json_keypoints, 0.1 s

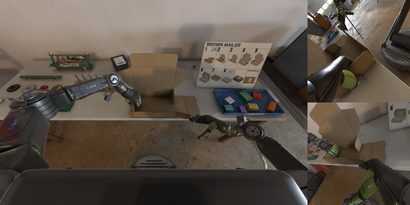R 300 -218 772, -20 85 -49, 97 9 -24, 96, tips 15 -12 123, 21 104 125, 4 106 125, -13 107 122, -28 103 103. L 467 132 721, 1 5 -100, 21 98 5, 4, tips 15 -40 124, 20 -60 123, 4 -58 123, -12 -56 121, -28 -62 109. Base. Head 0 55. Camera 91 0 1297, 57 0 -82, 0 -100 0
{"right": {"points": [323.6, -320.0, 830.7, 243.5, -223.4, 785.9, 355.7, -212.8, 758.4], "thumb": [14.8, -11.7, 122.8], "index": [21.0, 104.1, 124.8], "middle": [3.6, 106.3, 125.1], "ring": [-12.6, 107.1, 121.5], "little": [-28.0, 103.4, 102.8]}, "left": {"points": [465.5, 126.0, 840.4, 469.1, 143.7, 721.2, 464.2, 120.4, 720.0], "thumb": [14.9, -39.9, 124.1], "index": [20.3, -59.8, 122.8], "middle": [3.9, -57.7, 122.8], "ring": [-12.1, -56.5, 120.7], "little": [-28.0, -62.0, 109.4]}, "base": [0.0, 0.0, 0.000], "head": [0.001, 0.960]}

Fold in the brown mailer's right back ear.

{"right": {"points": [326.6, -305.0, 828.7, 246.0, -208.6, 784.3, 358.1, -197.5, 756.6], "thumb": [15.2, -12.1, 122.8], "index": [21.0, 105.8, 124.5], "middle": [3.9, 106.8, 125.2], "little": [-28.3, 104.6, 101.8]}, "left": {"points": [464.5, 124.2, 834.5, 467.9, 140.7, 715.3, 463.7, 121.1, 714.1], "thumb": [18.6, -68.3, 110.4], "index": [20.1, -47.4, 118.9], "middle": [3.9, -55.6, 122.7], "ring": [-12.1, -57.5, 120.7], "little": [-27.9, -61.9, 109.4]}, "head": [0.000, 0.959]}
